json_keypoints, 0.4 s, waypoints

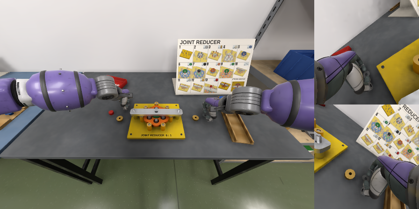R 506 -238 11, 0 0 -100, 100 0 0, 9, tips 18 30 107, 18 63 108, 7 45 63, -10 43 56. L 591 165 -4, 0 0 -100, -100 1 0, 9, tips 18 -30 107, 18 -64 107, 6 -44 65, -10 -42 58. Base. Head 0 45. Camera 183 0 413, 71 0 -71, 0 -100 0
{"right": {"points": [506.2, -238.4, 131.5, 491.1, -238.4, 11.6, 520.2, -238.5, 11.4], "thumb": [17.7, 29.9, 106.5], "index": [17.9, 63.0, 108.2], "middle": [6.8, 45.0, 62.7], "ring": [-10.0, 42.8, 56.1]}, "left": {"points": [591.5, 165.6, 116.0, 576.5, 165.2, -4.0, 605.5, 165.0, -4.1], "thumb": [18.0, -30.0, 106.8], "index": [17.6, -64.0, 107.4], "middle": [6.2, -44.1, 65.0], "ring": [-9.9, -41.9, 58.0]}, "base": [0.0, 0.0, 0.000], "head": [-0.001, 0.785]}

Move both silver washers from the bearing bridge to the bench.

{"right": {"points": [506.7, -238.6, 117.3, 496.4, -238.6, -2.7, 516.4, -238.7, -2.7], "thumb": [18.3, 32.1, 104.7], "index": [18.7, 58.9, 106.5], "middle": [6.7, 45.0, 63.3], "ring": [-10.0, 42.9, 57.0]}, "left": {"points": [590.6, 164.9, 115.2, 577.6, 165.0, -4.8, 603.9, 164.9, -4.8], "thumb": [17.0, -31.8, 106.0], "index": [17.6, -62.0, 106.5], "middle": [6.2, -44.2, 66.7], "ring": [-9.9, -41.9, 60.0]}, "base": [0.2, -0.2, 0.000], "head": [0.001, 0.784]}
